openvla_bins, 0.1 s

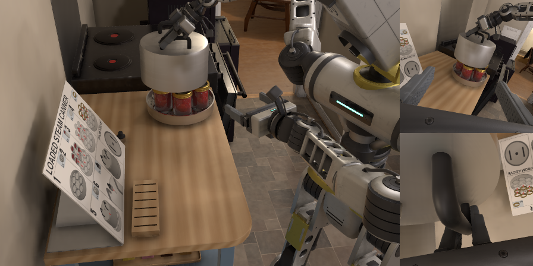R -121 -294 1414, -71 62 33, 12 57 -81, 14. L 116 -73 1066, -50 -39 77, 86 -33 39, 94. Base. Camera 891, 1 -81 -59

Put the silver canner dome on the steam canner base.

131 128 128 128 128 128 0 128 128 128 128 128 128 217 128 128 128
